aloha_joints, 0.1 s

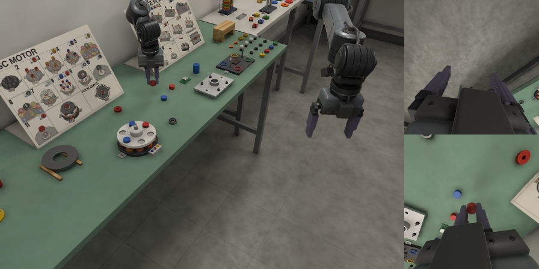R joints -50 24 8 106 -35 -50 35, 97 -364 83, 0 0 -100, 13 -99 0, 23. L joints 25 -4 -8 69 3 -94 6, 570 169 228, 0 0 -100, 0 -100 0, 94. Torso joints 693. Base. Camera 1244 -185 788, -76 2 -65, 0 100 3
[0.437, -0.062, -0.142, 1.199, 0.053, -1.641, 0.103, 1.00, -0.868, 0.425, 0.141, 1.858, -0.619, -0.875, 0.607, 0.24, 0.693, 0.000, 0.000, 0.000]

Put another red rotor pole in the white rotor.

[0.438, -0.063, -0.142, 1.199, 0.052, -1.641, 0.103, 1.00, -0.758, 0.416, 0.183, 1.855, -0.789, -0.948, 0.702, 0.19, 0.693, 0.000, 0.000, 0.000]
